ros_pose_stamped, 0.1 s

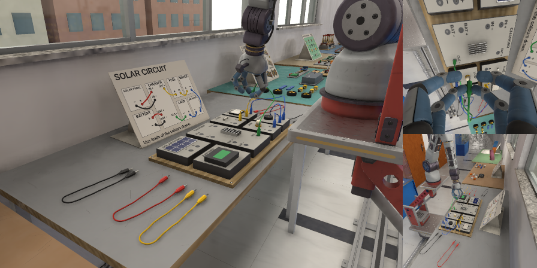R 531 -157 200, 15 -22 -96, 98 -10 18, 22, tips 18 -20 130, 18 18 128, -18 10 144, -18 -13 145. Base. Camera 128 772 451, 51 -78 -37, -84 -54 -1
pose: {position: {x: 0.5310, y: -0.1570, z: 0.1999}, orientation: {x: 0.740, y: 0.659, z: -0.015, w: 0.133}}
gripper: {position: 0.0221}
thumb: {thumb_x: 0.0184, thumb_y: -0.0198, thumb_z: 0.1305}
index: {index_x: 0.0184, index_y: 0.0183, index_z: 0.1281}
middle: {middle_x: -0.0184, middle_y: 0.0098, middle_z: 0.1440}
ring: {ring_x: -0.0184, ring_y: -0.0134, ring_z: 0.1452}
base: {forward: 0.0000, left: 0.0000, turn_left: 0.000}

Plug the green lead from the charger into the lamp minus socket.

pose: {position: {x: 0.5186, y: -0.1827, z: 0.1872}, orientation: {x: 0.730, y: 0.660, z: -0.076, w: 0.159}}
thumb: {thumb_x: 0.0184, thumb_y: -0.0205, thumb_z: 0.1303}
index: {index_x: 0.0184, index_y: 0.0174, index_z: 0.1279}
middle: {middle_x: -0.0184, middle_y: 0.0014, middle_z: 0.1405}
ring: {ring_x: -0.0194, ring_y: -0.0052, ring_z: 0.1421}
